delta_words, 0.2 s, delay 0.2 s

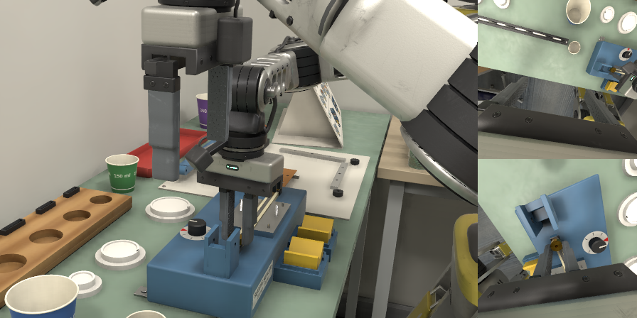R 13 355 722, 1 100 0, -90 0 44, 21. L -34 149 477, 0 100 0, 31 0 95, 110. Base. Camera 1261, 1 32 95, 100 -4 0

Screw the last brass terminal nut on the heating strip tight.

R right 3 near 2 cw 33 close 3 L right 0 B500500500
